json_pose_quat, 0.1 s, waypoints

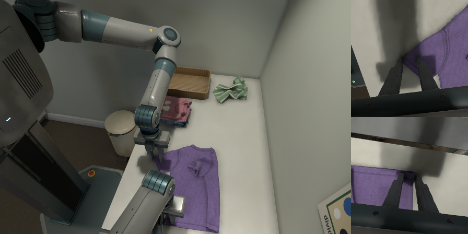R 550 -123 18, 5 0 -100, -100 1 -5, 28. L 453 104 18, 5 0 -100, 100 -1 5, 32. Base. Camera 624 -321 772, -13 66 -74, 98 19 -1
{"right": {"position": [0.550, -0.123, 0.018], "rotation": [0.018, -0.703, 0.711, -0.020], "gripper": 0.028}, "left": {"position": [0.453, 0.104, 0.018], "rotation": [0.017, 0.709, 0.704, 0.018], "gripper": 0.032}, "base": [0.000, 0.000, 0.000]}

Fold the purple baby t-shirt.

{"right": {"position": [0.550, -0.123, 0.013], "rotation": [0.019, -0.703, 0.710, -0.020]}, "left": {"position": [0.453, 0.103, 0.013], "rotation": [0.022, 0.709, 0.704, 0.024]}}
